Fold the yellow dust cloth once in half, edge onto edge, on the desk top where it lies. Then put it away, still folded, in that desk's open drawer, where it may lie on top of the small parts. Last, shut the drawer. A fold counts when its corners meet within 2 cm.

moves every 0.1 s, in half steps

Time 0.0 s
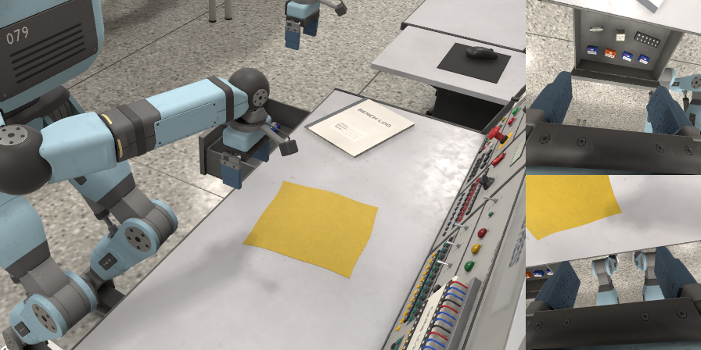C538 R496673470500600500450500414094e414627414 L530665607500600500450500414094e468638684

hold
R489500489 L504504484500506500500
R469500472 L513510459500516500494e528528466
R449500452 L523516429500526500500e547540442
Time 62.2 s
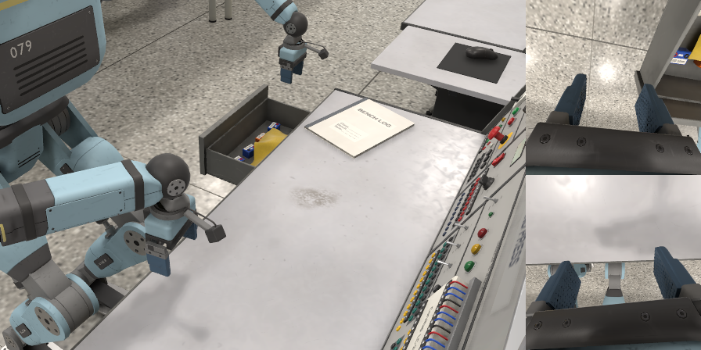C538 R464695435500600500462500407092e377640386 L530723665499600500450500413062e456617695

hold
hold
L492500477500514500495
L482500453500530500487
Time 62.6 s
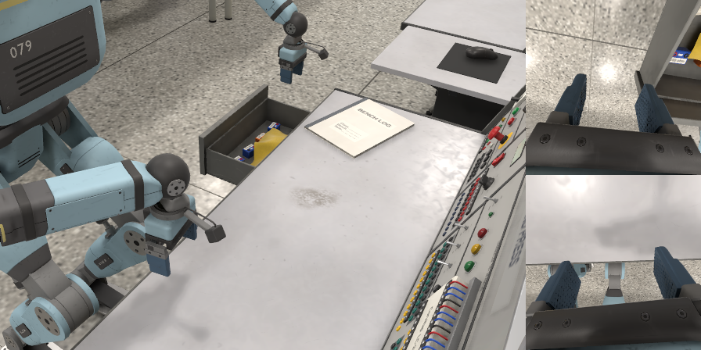C538 R464695435500600500462500407092e377640386 L529723663500600500447500415062e456617695

L473500431500542500500
L468500419500550500491
L467502415500554500500
L468502414500554500492
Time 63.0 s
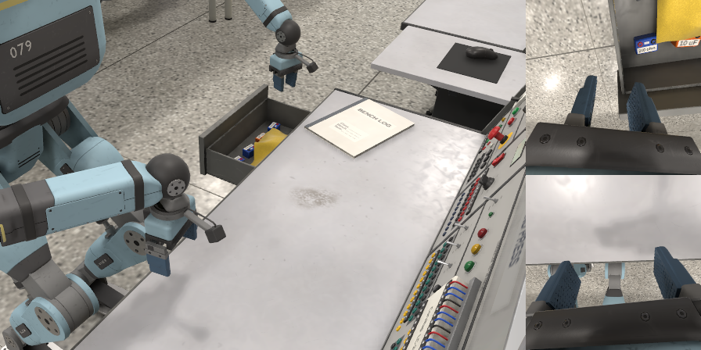C538 R464695435500600500462500407092e377640386 L523723647500600501420500440040e457618695

L469502412499554501500
L468500414499554501492
L465500414500554500500
L465500414500554500492
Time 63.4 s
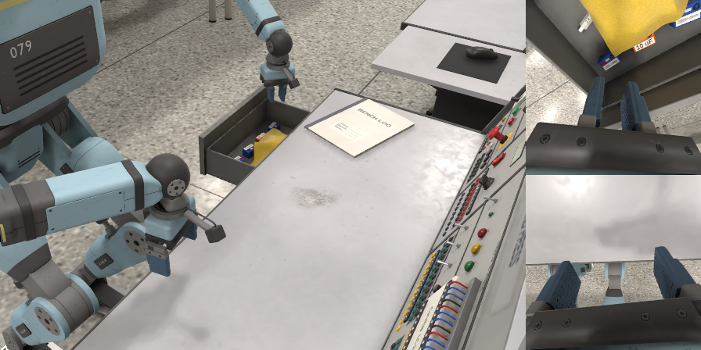C538 R464695435500600500462500407092e377640386 L515723627500600501403500478024e461624692

L468502414499554501500
L468502414499554501493
L468502414500554500500e536534470
L468502416500552500492e536536468
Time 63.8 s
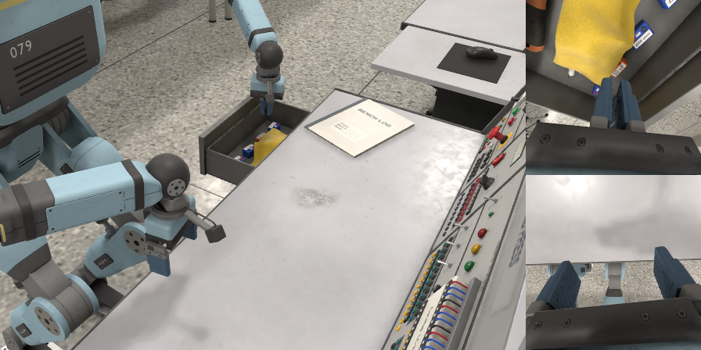C538 R464695435500600500462500407092e377639386 L508724608500600501402500519008e468631687

L474510425500550500500
L475526440500546503500
L483540455499528501500
L487554467500510500500
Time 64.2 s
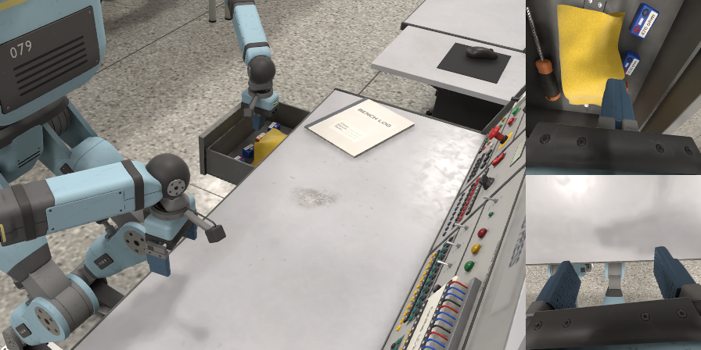C538 R464695435500600500462500407092e377640386 L503729595499600501413499549000e474640680

L492562480
L496564487
L497558492
L499548496
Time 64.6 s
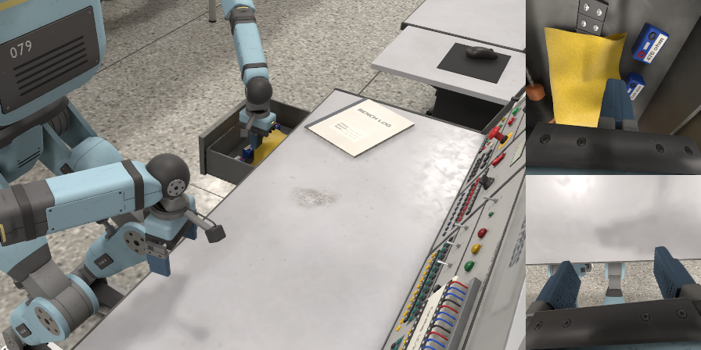C538 R464695435500600500462500407092e377640386 L502743591499600501413499550000e477649675

L499528499
hold
hold
hold
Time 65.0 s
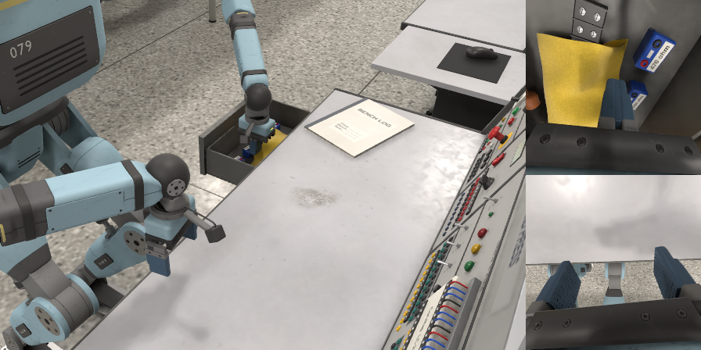C538 R464695435500600500462500407092e377640386 L502746591499600501413499550000e477650674

L501520499
L501542499
L501548499
L501542499
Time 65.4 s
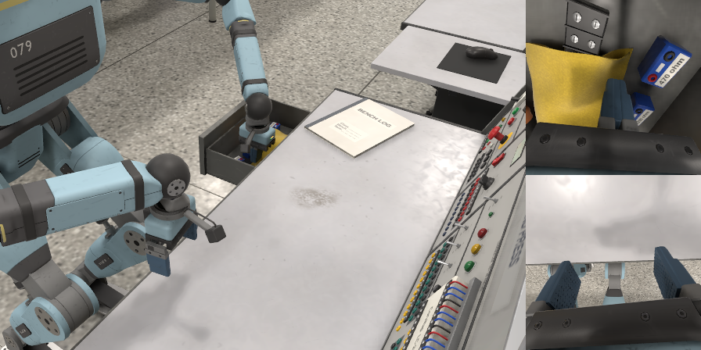C538 R464695435500600500462500407092e377640386 L502753591499600501413499549000e478654672

L500524500
hold
hold
hold
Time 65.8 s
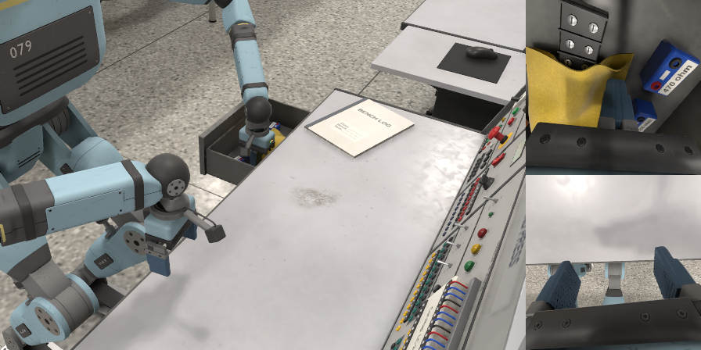C538 R464695435500600500462500407092e377640386 L502756591500600501413499550000e478656671

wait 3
L500502500
hold
L500502500
hold
